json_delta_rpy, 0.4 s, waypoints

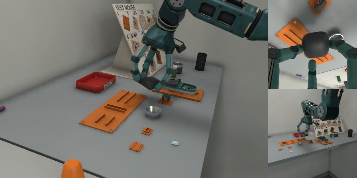R 394 -278 83, 33 10 -94, 25 95 19, 50, tips 0 -29 151, 41 23 155, -21 12 152. Base. Camera 633 317 307, -31 -87 -38, -95 30 8

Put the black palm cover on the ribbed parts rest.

{"arm": {"position": {"x": 69.0, "y": 28.7, "z": -15.2}, "rotation": {"roll": -0.2, "pitch": -2.4, "yaw": 20.8}, "grip": 0.24, "thumb": {"thumb_x": 0.0, "thumb_y": 12.8, "thumb_z": -4.4}, "index": {"index_x": -19.0, "index_y": -10.9, "index_z": -4.1}, "middle": {"middle_x": 0.5, "middle_y": 0.3, "middle_z": -0.1}}}
